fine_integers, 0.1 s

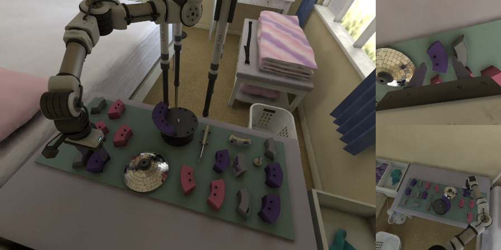R 850 -136 76, 0 0 -100, 2 -100 0, 62. Base. Camera 1068 210 604, -63 -12 -76, -26 96 7
84970,-13614,7558,-31374,-380,-7,6216,0,0,0

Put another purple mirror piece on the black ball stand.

84960,-13515,6958,-31372,-379,-8,6216,-1,0,0
